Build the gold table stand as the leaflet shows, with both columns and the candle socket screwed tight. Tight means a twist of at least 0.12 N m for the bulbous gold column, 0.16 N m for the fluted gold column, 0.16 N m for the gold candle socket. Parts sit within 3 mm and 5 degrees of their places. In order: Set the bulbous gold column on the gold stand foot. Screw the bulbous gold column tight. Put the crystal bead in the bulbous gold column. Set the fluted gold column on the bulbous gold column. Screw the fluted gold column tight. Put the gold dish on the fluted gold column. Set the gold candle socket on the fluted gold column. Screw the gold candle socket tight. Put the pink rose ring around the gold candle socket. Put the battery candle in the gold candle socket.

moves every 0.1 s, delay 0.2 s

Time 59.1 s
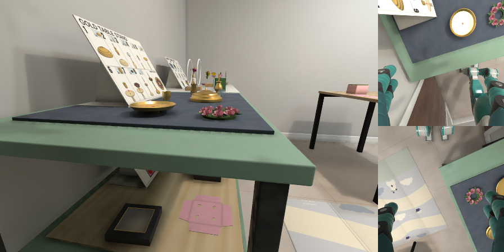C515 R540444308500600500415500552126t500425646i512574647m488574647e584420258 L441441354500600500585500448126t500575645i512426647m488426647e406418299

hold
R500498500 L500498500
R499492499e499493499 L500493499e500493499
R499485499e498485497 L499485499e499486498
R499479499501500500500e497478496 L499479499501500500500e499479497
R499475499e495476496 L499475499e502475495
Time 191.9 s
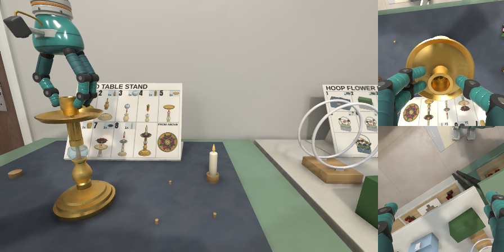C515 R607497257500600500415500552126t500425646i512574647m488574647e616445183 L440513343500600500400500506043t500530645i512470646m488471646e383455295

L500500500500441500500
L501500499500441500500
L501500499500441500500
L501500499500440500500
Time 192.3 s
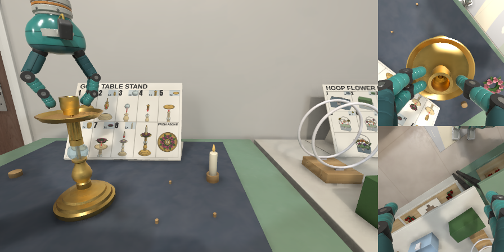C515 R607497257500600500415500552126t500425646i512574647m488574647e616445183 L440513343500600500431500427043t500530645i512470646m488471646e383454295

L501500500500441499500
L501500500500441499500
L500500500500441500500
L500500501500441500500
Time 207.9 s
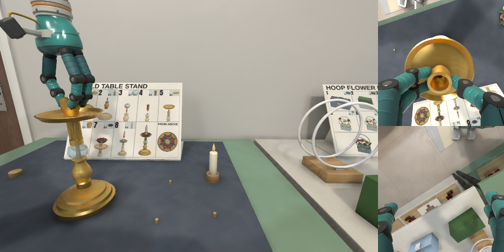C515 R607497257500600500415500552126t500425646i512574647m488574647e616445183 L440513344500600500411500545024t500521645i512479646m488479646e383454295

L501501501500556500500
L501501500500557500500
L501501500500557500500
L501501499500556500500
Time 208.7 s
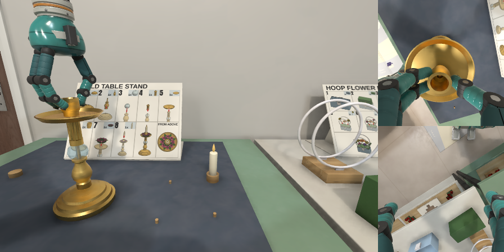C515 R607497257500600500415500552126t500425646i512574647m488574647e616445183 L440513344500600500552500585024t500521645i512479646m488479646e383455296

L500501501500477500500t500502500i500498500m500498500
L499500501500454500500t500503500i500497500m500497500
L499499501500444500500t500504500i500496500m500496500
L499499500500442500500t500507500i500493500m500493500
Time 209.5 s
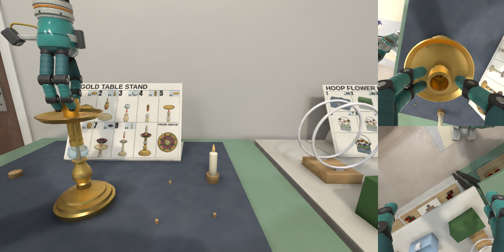C515 R607497257500600500415500552126t500425646i512574647m488574647e616445183 L440514344500600500466500594042t500530645i512471646m488471646e383455295

L500500499500442500500
L500500499500442500500
L500500499500442500500e500496499
L500500499500442500500
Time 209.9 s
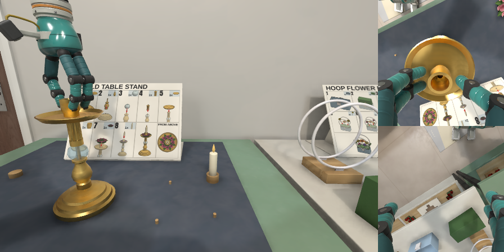C515 R607497257500600500415500552126t500425646i512574647m488574647e616445183 L440514343500600500407500536043t500530645i512470646m488470646e383455295

L500500499500442499500
L500501499499442499500
L500500500499442500500
L501499500500442500500
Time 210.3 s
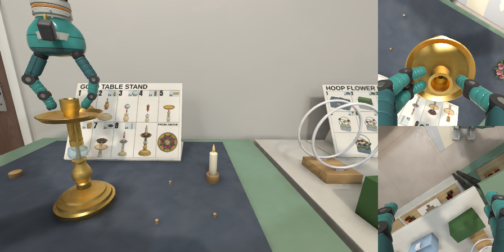C515 R607497257500600500415500552126t500425646i512574647m488574647e616445183 L440514343500600500412501453043t500530645i512470646m488470646e382454295

L501499500500442500500
L501500499500442500500
L501500500500442500500
L501500500500442500500
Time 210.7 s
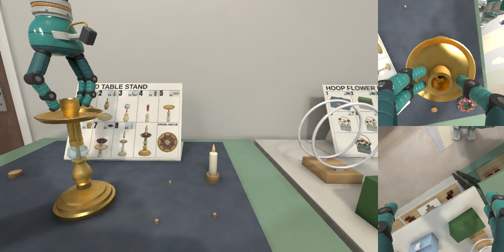C515 R607497257500600500415500552126t500425646i512574647m488574647e616445183 L440513343500600500468500405043t500530645i512470646m488470646e382455295

L500500501500441500500
L500500501500442500500
L500500501500442500500e501497500
L501500501500442500500t500496500i500504500m500504500e501496500
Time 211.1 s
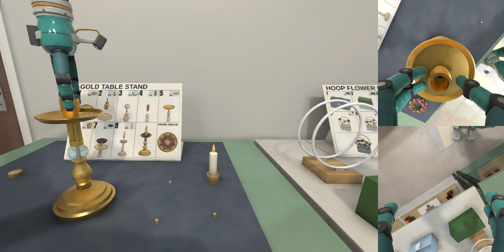C515 R607497257500600500415500552126t500425646i512574647m488574647e616445183 L440513343500600500551500414043t500530645i512470646m488470646e383455295

L501499501500441500500t500488500i500512500m500511500
L500500501500446500500m500511500
L499500500500466500500t500498500i500502500m500502500
L500500500500488500500t500492497i500505498m500506498
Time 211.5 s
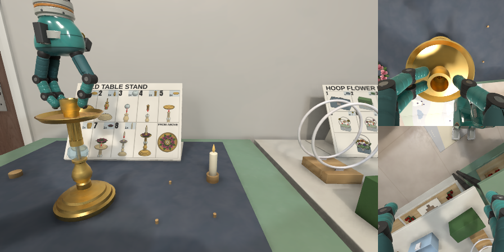C515 R607497257500600500415500552126t500425646i512574647m488574647e616445183 L441513343500600500600500492030t500523645i512477647m488476646e383454295

Lt500483493i500511496m500513496
L500500500500500500500t500484494m500512496
L500500500500504500500i500511497m500513497
L500500500500523500500m500512496
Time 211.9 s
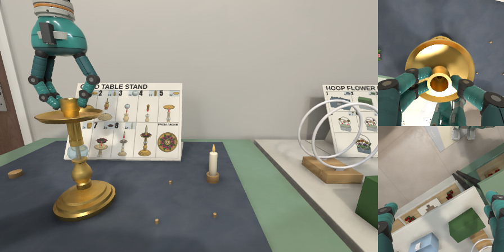C515 R607498257500600500415500552126t500425646i512574647m488574647e616445183 L440513343500600500599500512025t500521645i512479646m488478646e383454295

L500501499500543500500
L500501499500553500500t500485494m500512496
L500501499500555500500t500483494i500512496m500513496
L500501499500556500500t500482493i500513496m500514496
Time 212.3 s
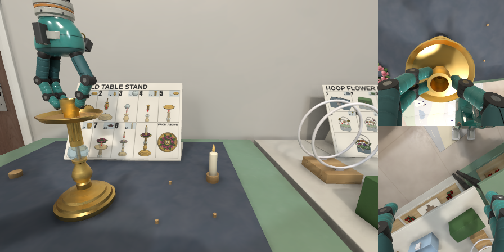C515 R607497257500600500415500552126t500425646i512574647m488574647e616445183 L441513343500600500598500480025t500521645i512480646m488479646e383454295

L500501499500555500500t500480492i500514495m500516495
L499501499500556500500t500479491i500515495m500517494
L499501500500555500500
L499501500500555500500
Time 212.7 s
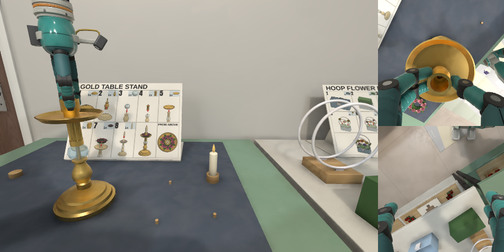C515 R607498257500600500415500552126t500425646i512574647m488574647e616445183 L441514343500600500552500415024t500521645i512480646m488479646e383455295

L499501500500556500500e500497499
L499501500500556500500
L499501500500556500500
L499501501499556500500
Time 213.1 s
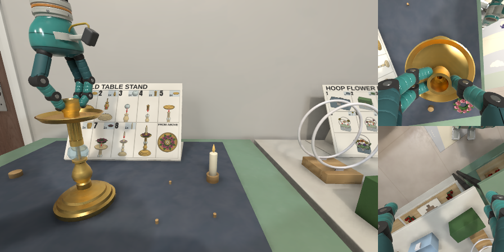C515 R607498257500600500415500552126t500425646i512574647m488574647e616445183 L440514343500600501463501407024t500520645i512480646m488479646e382455295

L499501501499554500500
L500501501500544500500
L500501500500533500500
L500501500500528500500
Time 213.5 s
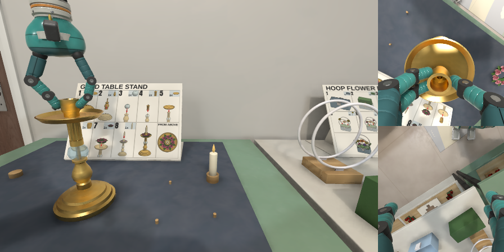C515 R607498257500600500415500552126t500425646i512574647m488574647e616445183 L440514343500600500411500453024t500520645i512480646m488479646e382455295

L500501501500527500500
L500501501500527500500
L500501500500527500500
L500501501500527500500
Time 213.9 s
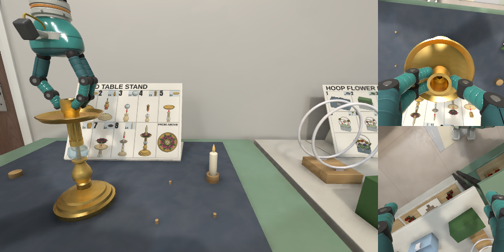C515 R607498257500600500415500552126t500425646i512574647m488574647e616445183 L439514343501600500400501497024t500520645i512480646m488479646e382455295

L500501501500527500500
L501501501500527500500
L501502500500527500500
L501501500501528500500
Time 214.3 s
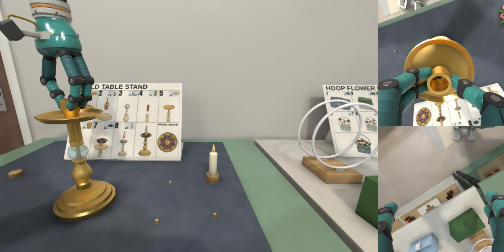C515 R607498257500600500415500552126t500425646i512574647m488574647e616445183 L439514343501600500407501537024t500520645i512480646m488479646e382455295

L500501500501527500500
L500500500500496500500
hold
hold
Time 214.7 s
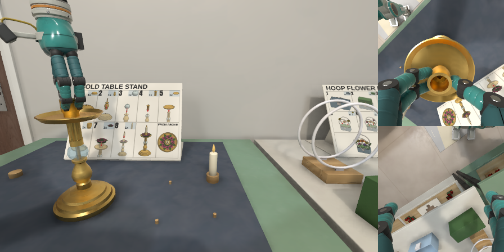C515 R607498257500600500415500552126t500425646i512574647m488574647e616445183 L440514343501600500428500570023t500520645i512480646m488480646e382456295

L500500500500500500500
hold
L500500500500500500500
L499495499501505500500
L499494498501510499500
